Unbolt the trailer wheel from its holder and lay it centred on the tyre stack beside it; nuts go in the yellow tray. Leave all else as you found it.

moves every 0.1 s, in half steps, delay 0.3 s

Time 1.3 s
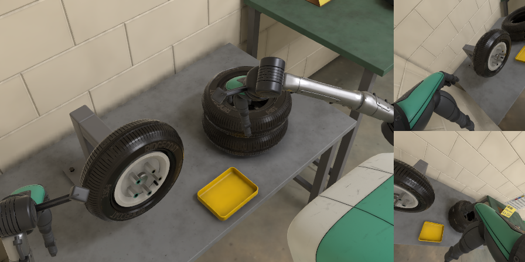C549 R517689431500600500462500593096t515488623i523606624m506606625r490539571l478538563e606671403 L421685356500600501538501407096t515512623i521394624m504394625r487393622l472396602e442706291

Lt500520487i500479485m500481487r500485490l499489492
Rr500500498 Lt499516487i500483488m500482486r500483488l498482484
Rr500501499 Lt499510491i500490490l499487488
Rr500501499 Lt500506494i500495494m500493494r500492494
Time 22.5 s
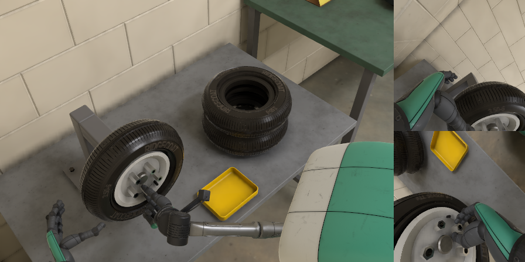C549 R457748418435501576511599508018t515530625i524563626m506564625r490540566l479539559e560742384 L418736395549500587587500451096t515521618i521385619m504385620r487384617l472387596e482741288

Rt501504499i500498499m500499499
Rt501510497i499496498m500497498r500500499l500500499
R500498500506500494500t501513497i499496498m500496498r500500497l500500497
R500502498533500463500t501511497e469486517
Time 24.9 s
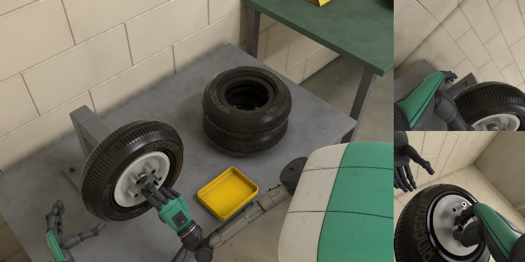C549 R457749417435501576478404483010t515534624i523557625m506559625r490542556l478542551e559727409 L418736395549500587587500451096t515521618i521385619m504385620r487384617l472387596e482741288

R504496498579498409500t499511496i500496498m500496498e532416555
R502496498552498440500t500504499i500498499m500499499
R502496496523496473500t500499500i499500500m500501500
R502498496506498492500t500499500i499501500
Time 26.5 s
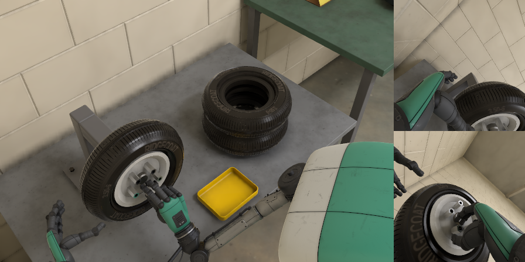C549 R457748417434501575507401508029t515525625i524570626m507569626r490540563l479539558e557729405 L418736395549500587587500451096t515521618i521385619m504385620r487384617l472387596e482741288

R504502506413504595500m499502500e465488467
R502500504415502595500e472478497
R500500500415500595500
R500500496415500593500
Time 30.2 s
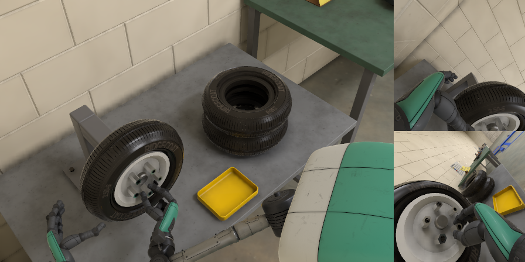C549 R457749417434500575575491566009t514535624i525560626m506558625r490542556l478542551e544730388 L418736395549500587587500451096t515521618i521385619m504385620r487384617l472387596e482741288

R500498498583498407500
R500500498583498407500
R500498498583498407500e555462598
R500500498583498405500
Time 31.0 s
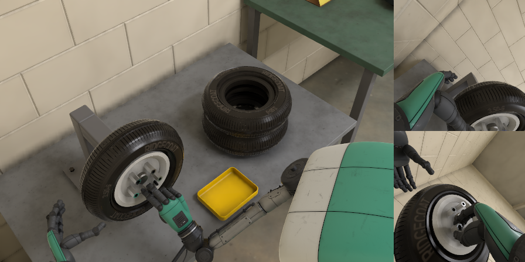C549 R457749417435501576479404482009t513535624i525559626m506558625r490543556l478542551e561727411 L419736395549500587587500451096t515521618i521385619m504385620r487384617l472387596e482741288

R502502496566498424500t503508498i499495498m500498499e523432541
R502502496535498457500t501500500i500501500m500499500
R500502496511498484500t500499500m500501500
R500502498504500494500t500499500i500502500m500502500
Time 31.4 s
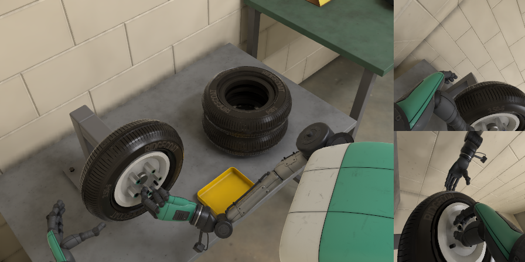C549 R457749417435500576430461441009t512535624i524558626m506558625r490543556l478542551e570711426 L419736395549500587587500451096t515521618i521385619m504385620r487384617l472387596e482741288

R500500500485500519500t500499500i500503500m500502500
R498500502452500556500t501499500i500503500m500503500e487550472
R498500502427500584500t502493499i500508500m500508500r500499504l500500502
R498498500417500595500t503492499i499508499m500510499l500499503e458584435
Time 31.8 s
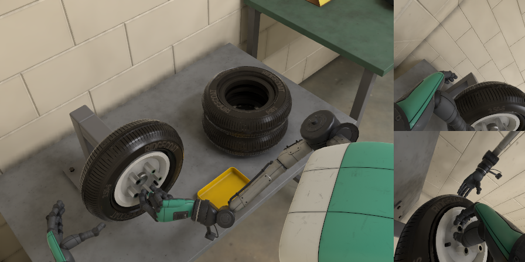C549 R458749417435500576425486435013t512531625i525560626m506560625r490543556l478542551e572706429 L418736395549500587587499451096t515521618i521385619m504385620r487384617l472387596e482741288

R500498498417502599500t502495500m500506500r500498507l501497504
R500496498417502599500i499502500r500499504l501498505e441576408
R502498500417502599500l500500503
R502496500417502599500r500500502l500500503e439550396
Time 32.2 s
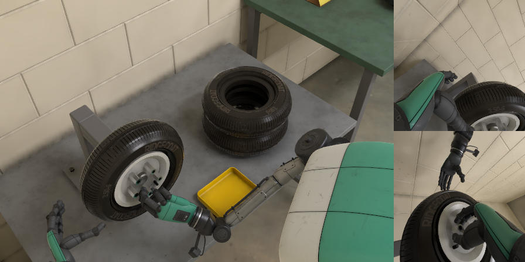C549 R457749417434502575446429454026t514526624i524567626m506567625r490542558l478541553e568718421 L418736395549500587587500451096t515521618i521385619m504385620r487384617l472387596e482741288

R504500500415502597500
R502498500415504597500r500500502
R504500500415504597500r500500502l500500501e455510417
R504502502415504597500e458492449
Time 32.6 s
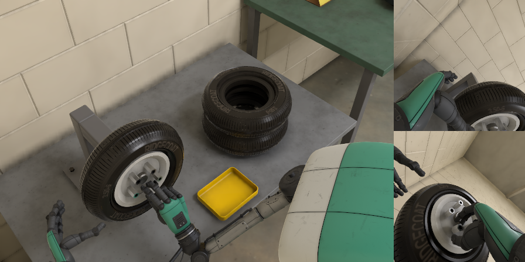C549 R457749417434501575507401507030t514524625i523569626m506570625r490541563l478540557e556731402 L418736395549500587587500451096t515521618i521385619m504385620r487384617l472387596e482741288

R504500504415502595500m500502501e466478487
R502500502415502595500e480482507
R500498498415502593500
R500502496415500593500
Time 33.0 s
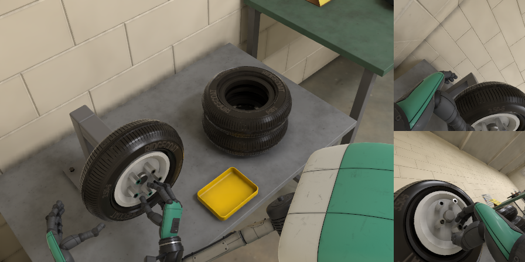C549 R457749417434500575563446555029t515524625i523569626m506568625r490541565l478539559e547733387 L418736394549500587587500451096t515521618i521385619m504385620r487384617l472387596e482741288

R500500500417500595500
R502498502417502595500
R502498502417502593500t500507500i500494500m500494500e558538492
R500500500419500593500
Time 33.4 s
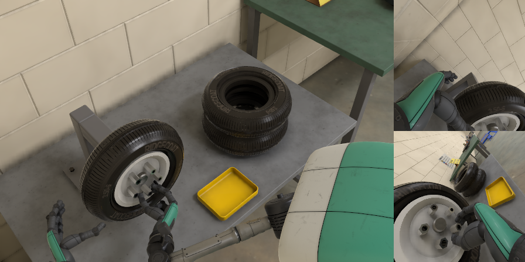C549 R457749417434500575571532562030t515524625i523569626m506569626r490541566l478539559e547734387 L418736395549500587587499451096t515521618i521385619m504385620r487384617l472387596e482741288

R500500502419500595500t500506500i500493500m500494500e574538490
R500500500419500595500t500503500i500493500m500494500
R502498502436500574500t501501499i500493499m500494499
R502500502467498539500i500493499m500494499
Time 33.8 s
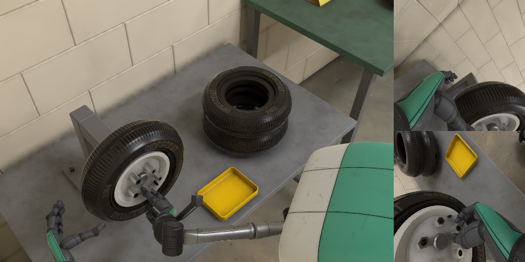C549 R457749417435501576527594522021t515529625i523565626m506565626r490541566l478539559e559741385 L418736395549500587587500451096t515521618i521385619m504385620r487384617l472387596e482741288

Ri500498500m500494500
Rt501506499i500497499m500498499
Rt502512498i499496499m500497498r500500497l501500498
R502500500517500479500t501513497i499495498m500497497e482492513
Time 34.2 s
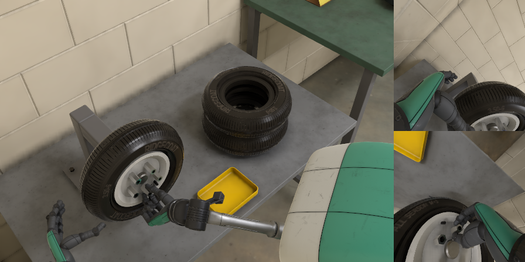C549 R457749417435500576477595480013t514530624i524558626m506559626r490541566l478539559e571747381 L419736395549500587587500451096t515521618i521385619m504385620r487384617l472387596e482741288

R502500500548500444500m500495497l501501497
R500502500573500416500i499494498m500494497r500500497e431468524
R500500498581500405500t501512496m499494497l500500498
R500500498583500405500t500514496i499495498m499493498r500500497l500500498e428460514
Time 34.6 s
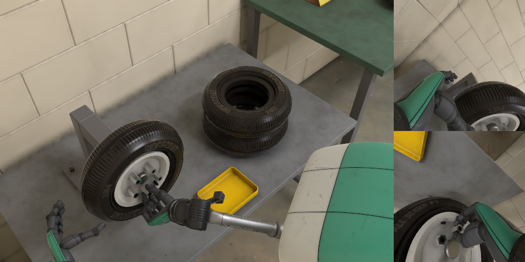C549 R457749417435500576480597483011t515532624i524557626m506559626r490541563l479539558e570747382 L419736395549500587587500451096t515521618i521385619m504385620r487384617l472387596e482741288

R500500498583500405500t500515495i498494497m499493497r500500497l500500498
R502500498583500405500t499515495l500501498e442462504
R500500496583502405500t498515495r500501497l500501498
R500502496583502405500i499493498l500501498e456462509
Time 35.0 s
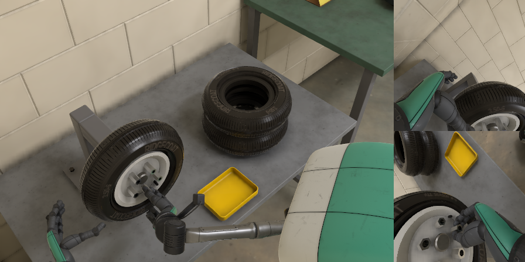C549 R457749417434500575539585535010t516532624i524556625m506558625r490540561l479540555e556740386 L418736395549500587587500451096t515521618i521385619m504385620r487384617l472387596e482741288

R502502498583502405500
R502500500583500405500t497513496r499501499l500501499e492492506
R502500498583500403500e516510505
R502502498583500403500
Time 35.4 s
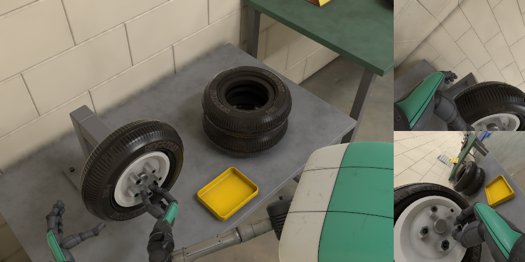C549 R457749417434500575575514565009t517533624i524558625m506558625r491541557l479541552e546733387 L418736395549500587587499451096t515521618i521385619m504385620r487384617l472387596e482741288

R502502498583500405500
R502502498583500405500
R502502498583500405500
R502502500585498405500e553462598
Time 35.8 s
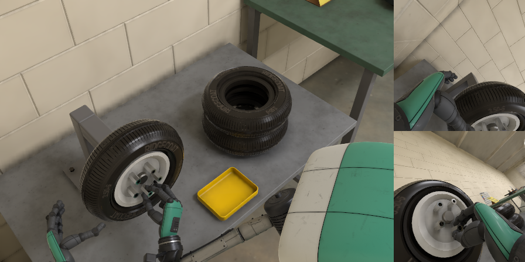C549 R457748417434500576555432548009t516533624i524556625m506558625r490542556l478542551e547732390 L418736395549500587587500451096t515521618i521385619m504385620r487384617l472387596e482741288

R504502500585498405500
R504502500583498405500e553430596
R504502500583500403500t497514496i499495498r500501499
R504502500583500403500e544412577
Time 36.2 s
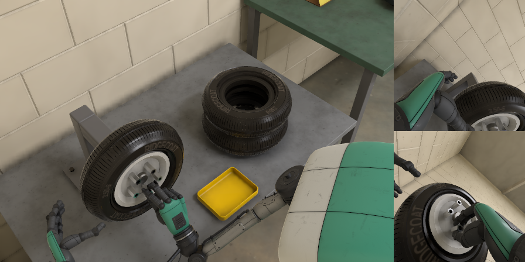C549 R457748417435500576496400497009t515533624i524556625m506558625r490542556l478542551e557728406 L418736395549500587587499451096t515521618i521385619m504385620r487384617l472387596e482741288

R504502500583498403500
R504500498566496424500t499506498i499497499m500495498
R504500498537496457500t501499500i500499500m500499500r500499500
R502500498513498484500t501498500i500501500m500500499
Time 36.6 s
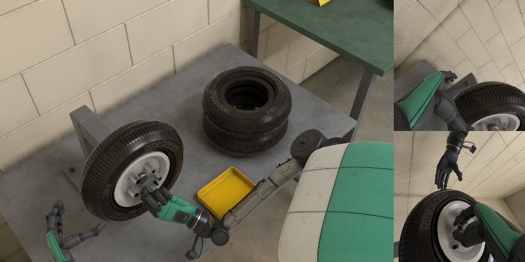C549 R457749417436500577438441448009t515533624i524556625m506559625r490543556l478542551e567713423 L418736395549500587587500451096t515521618i521385619m504385620r487384617l472387596e482741288

R502500498504500494500t500498500i500501500m500501500
R502500500485500517500t500498500i500502500m500502500e496510494
R500500500452500554500t500497500i500503500m500502500
R500500500427500582500t500493500i499511500m500508500r500499502l501498502e475574455
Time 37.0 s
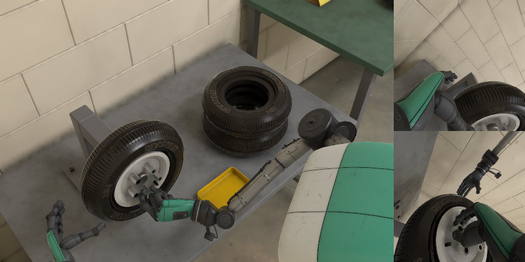C549 R457749417435499576425484435012t515532625i525557626m506560626r490542556l478542551e570704429 L418736395549500587587500451096t515521618i521385619m504385620r487384617l472387596e482741288

R500500498417500595500t500495500i499512499m500508499r500499506l500499502
R500498498417500597500r500499505l500498506e454584423
R500500496417500597500i500502500m501501500
R500498496417502597500r500501504l500500502e443566402
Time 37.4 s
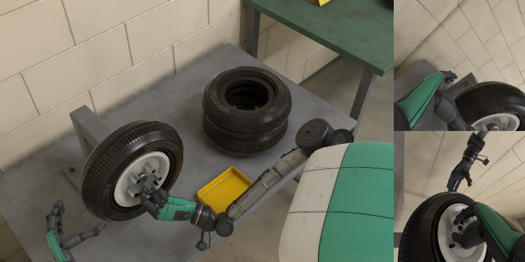C549 R458749417435501576436446446020t515528625i524562626m506564626r490541556l478541552e568712425 L418736395549500587587499451096t515521618i521385619m504385620r487384617l472387596e482741288

R502498498417502597500l501500502
R500498498417502597500i500499500r500500502
R502500498415502595500r500500502l501499503e451526406
R502500498415502595500r500499501
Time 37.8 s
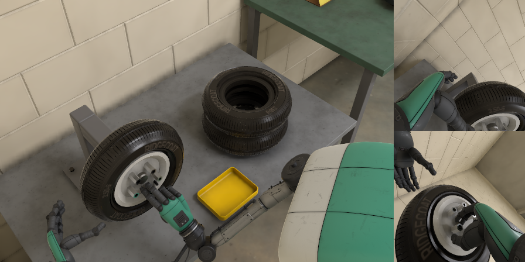C549 R457749417434501575491401493030t515525624i524570625m506569625r490541562l478540557e558728408 L418736395549500587587500451096t515521618i521385619m504385620r487384617l472387596e482741288

R502500502415504595500r500499501l500500501e464498447
R502502504415502595500m499503501e469486481
R500498500415500595500e484488501
R498498498415500593500
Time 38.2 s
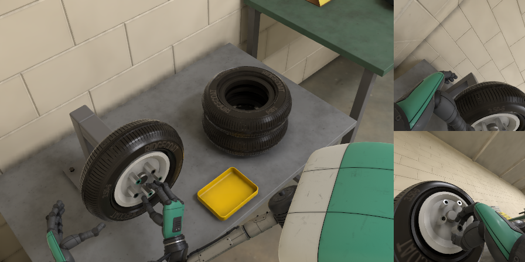C549 R457748416434500575553429546028t515525625i524569625m507566625r490541565l479539560e549733390 L418736394549500587587500451096t515521618i521385619m504385620r487384617l472387596e482741288

R500500496415500593500
R500500500417500595500
R500498502417502595500
R500498502417502593500t500506500i500495500m500494500
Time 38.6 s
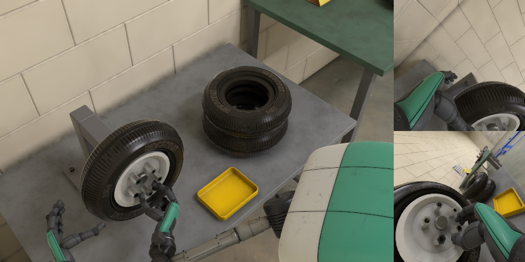C549 R458749417434500575575510565029t515525625i524569625m506569626r490540566l479539560e546732387 L418736395549500587587499451096t515521618i521385619m504385620r487384617l472387596e482741288

R502498500419500593500e566540490
R502500500419500595500i500495500m500494499
R500500500419500595500t500505500i500495500m500494499e578536485
R500498502436500574500t500500499i500495500m500494500
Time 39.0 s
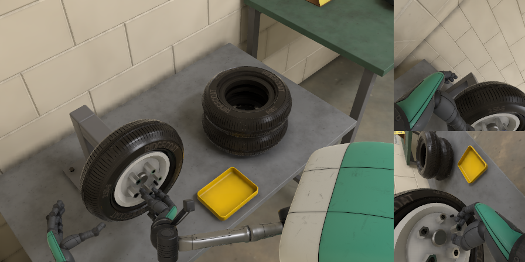C549 R457749417435501576542584535027t515526625i524568625m506568626r490540566l479539560e556740384 L418736395549500587587500451096t515521618i521385619m504385620r487384617l472387596e482741288

R502498502467498539500t500499500i500495500
Ri500495500m501500500
Ri500495500
Ri500494500
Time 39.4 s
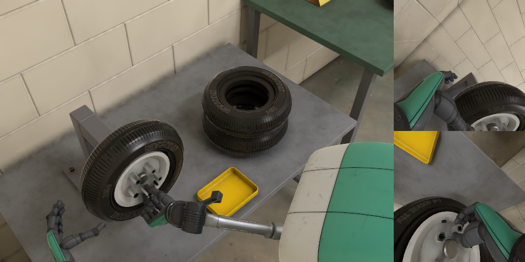C549 R458749417436500576481597484015t514531625i524561625m506560625r490540566l479539560e569747381 L418736395549500587587500451096t515521618i521385619m504385620r487384617l472387596e482741288

R500500498519500479500t501505499i499498499m500497499
R500500498548500444500t501510497i499497498m499494498r500501498l500500498
R498498498573500418500t501512497i498496498m499494498r500500497l501500497e431468524
R500500498581500405500t500512497i499494498r500500497
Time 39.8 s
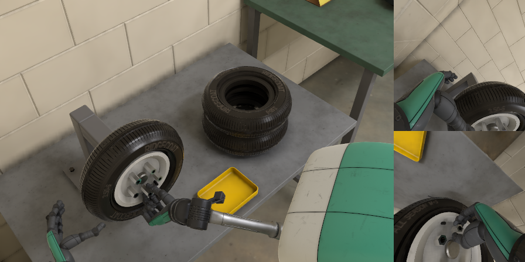C549 R458749417435500576476595479014t515529625i524557626m507560625r490540566l479539560e571747380 L418736395549500587587500451096t515521618i521385619m504385620r487384617l472387596e482741288

R500500498583500403500t500512497i498492497m500495498r500500497l501501497e431460518
R500500498583500405500t500513496m500495498r500500497
R500500498583500405500t499513496r500500497l500500498e444464506
R500500496583500405500r500500497l500500498e448462510
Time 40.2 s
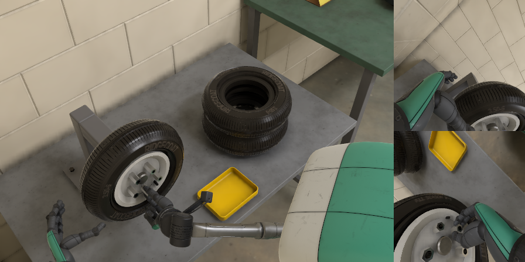C549 R458749417434500575524594522011t516532624i524558626m506557625r490540563l479539557e560742384 L418736395549500587587500451096t515521618i521385619m504385620r487384617l472387596e482741288

R500500496583502403500i498491497l500500498e454460515
R500500498583502403500t498512496r500501497l500501498
R500500498583500405500e492492502
R502500498583500405500e516508505
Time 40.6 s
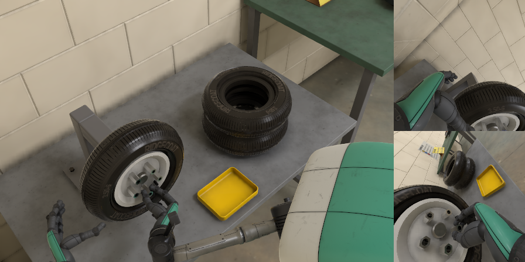C549 R458749417434500575570535562010t516532624i524558626m506557625r490540560l479540554e549735386 L418736395549500587587500451096t515521618i521385619m504385620r487384617l472387596e482741288

R502502498583500405500m500494497r499501499l500501499e533514521
R502502498585500405500
R502502498585498405500
R502502498583498403500r500502499e551476590
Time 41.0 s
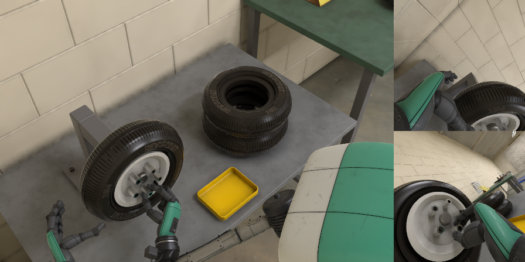C549 R458748417435500576565450557010t515532624i524558626m506558625r490541557l479541552e546732388 L418736395549500587587500451096t515521618i521385619m504385620r487384617l472387596e482741288

R502502498583500403500
R502502498585500405500e553444600
R502504498585498405500
R502504500585498403500e553422588
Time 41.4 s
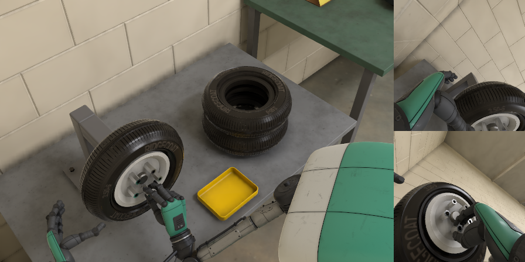C549 R457748417435501576512401511010t514532624i524557626m506557625r490542556l478542552e555731401 L418736395549500587587499451096t515521618i521385619m504385620r487384617l472387596e482741288

R504502500583498403500
R504502500583498403500e538412563
R504502498568498424500t500506499i499496499m500497499
R504500498537498457500t500499500i500499500m500499500
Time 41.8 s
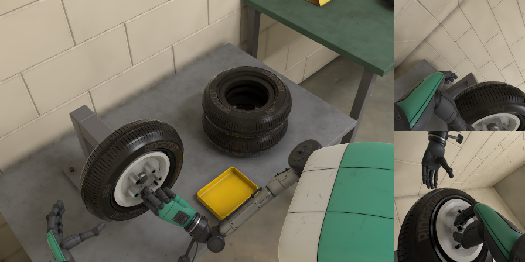C549 R457748417435500576450425457010t514532624i524557626m506558625r490543556l478542551e566719420 L418736395549500587587500451096t515521618i521385619m504385620r487384617l472387596e482741288

R504500500513498484500i500501500m500501500
R504500500504500494500t500499500i500501500m500502500
R502500500485500517500t500498500i499502500m500502500
R500500500452500554500t500497500i499502499m500502499e489548474
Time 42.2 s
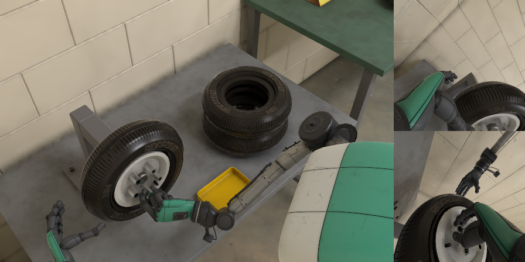C549 R457749416435499576425482436012t514531624i524558626m506558625r490543556l478542551e571706428 L418736395549500587587499451096t515521618i521385619m504385620r487384617l472387596e482741288

R500502500427500582500t500493500i500510499m500509500r500498503l500499502
R500500498419500595500t501495500r500499503l501497503e460582437
R500500498417500597500t501497500i500506500r500498506l501498505
R500498498417500599500i500501500r500500504l500499503e443574410
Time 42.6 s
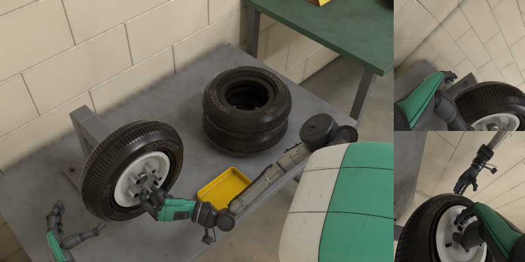C549 R458749417435500576429465439017t514529624i523561626m506561625r490543556l478542551e571709427 L419736395549500587587500451096t515521618i521385619m504385620r487384617l472387596e482741288

R502500498417502597500r500499503l500500502
R502498496417502597500r500500502l500500502
R502500498415502597500r500500502e443538398
R500500498415502597500r500500502
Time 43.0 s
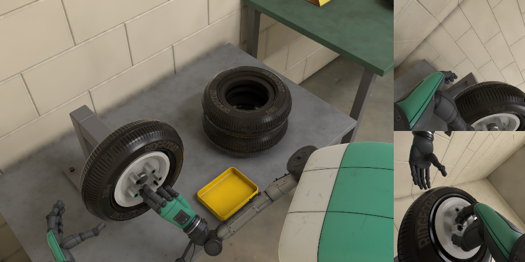C549 R458749417434501575475406479030t515524624i523569625m506569626r490541561l479539556e562725413 L418736395549500587587499451096t515521618i521385619m504385620r487384617l472387596e482741288

R500500498415502595500r500500502l501500502
R504502502415504595500e464500447
R504500504415502595500r500499501e466482485
R500498500417500595500r500499501e480482507
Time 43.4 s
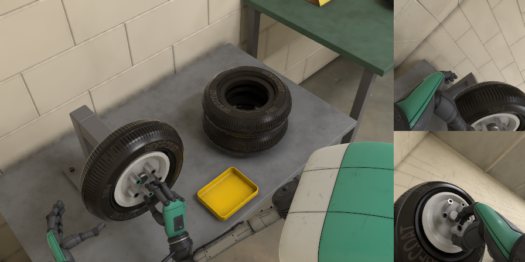C549 R457748416433500575539415535029t515524624i524569625m507568625r490541564l478539558e551733393 L418736395549500587587500451096t515521618i521385619m504385620r487384617l472387596e482741288

R498498498417500593500
R498500498415500593500
R500498500415500595500
R502498502417502595500e550534498
